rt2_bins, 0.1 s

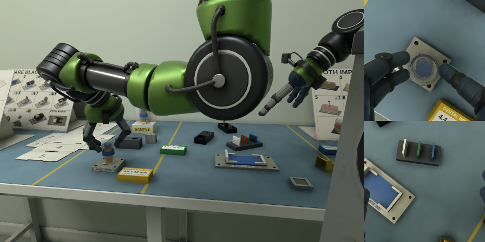R 405 5 164, 50 30 -81, 63 -77 10, 126, tips 0 -75 146, 12 74 147, -12 74 147. L 301 489 70, 35 18 -92, 43 -90 -1, 32, tips 0 25 145, 12 -25 146, -12 -24 146. Camera -231 228 279, 96 10 -25, 10 -100 0

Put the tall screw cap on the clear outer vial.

0 128 128 128 128 128 128 0 128 128 128 128 128 128 128 128 128 128 129 128 125 134 160 180 128 128 128 128 128 128 128 127 128
